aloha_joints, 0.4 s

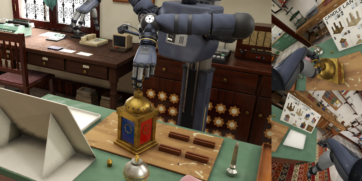R joints -13 136 27 121 102 -50 57, 473 -243 1155, 0 0 -100, 100 0 0, 96, tips 15 -12 123, 21 106 124, 4 106 125, -13 107 122, -28 104 102. L joints 106 38 -102 96 65 -87 92, 607 210 1051, 1 0 -100, -84 -55 -1, 13, tips 15 -31 124, 24 -59 125, 6 -60 125, -10 -43 56, -22 -42 50. Torso joints 681. Base. Camera 1367 899 1433, -68 -63 -37, -69 72 4
[1.853, 0.667, -1.780, 1.684, 1.140, -1.526, 1.604, 0.14, 0.015, -0.031, 0.124, 0.024, -0.059, 0.125, 0.006, -0.060, 0.125, -0.010, -0.043, 0.056, -0.022, -0.042, 0.050, -0.225, 2.375, 0.475, 2.111, 1.778, -0.870, 0.989, 1.00, 0.015, -0.012, 0.123, 0.021, 0.106, 0.124, 0.004, 0.106, 0.125, -0.013, 0.107, 0.122, -0.028, 0.104, 0.102, 0.681, 0.000, 0.000, 0.000]

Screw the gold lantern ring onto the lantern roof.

[1.834, 0.668, -1.785, 1.689, 1.124, -1.515, 1.617, 0.00, 0.016, -0.041, 0.121, 0.023, -0.053, 0.124, 0.006, -0.055, 0.123, -0.010, -0.043, 0.055, -0.021, -0.042, 0.050, -0.225, 2.375, 0.475, 2.111, 1.778, -0.870, 0.989, 1.00, 0.015, -0.012, 0.123, 0.021, 0.106, 0.124, 0.004, 0.106, 0.125, -0.013, 0.107, 0.122, -0.028, 0.104, 0.102, 0.681, 0.000, 0.000, 0.000]
